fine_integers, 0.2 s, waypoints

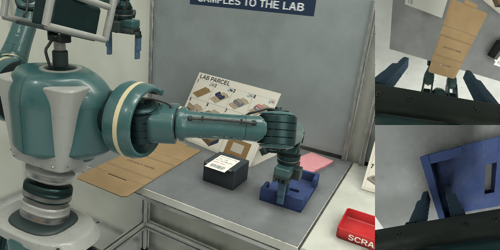R 438 -500 30, 0 -1 -100, 100 -5 0, 32. L 477 139 392, 0 0 -100, 0 -100 0, 110. Base. Camera -711 -726 665, 84 42 -34, 46 -88 6
43819,-49963,3010,22696,21695,-100,3168,47741,13868,39222,-31415,-5,-5,11000,0,0,0

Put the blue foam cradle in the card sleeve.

43886,-49929,2974,22609,21840,-68,2799,47740,13872,39220,-31416,-6,-5,11000,-22,-17,0
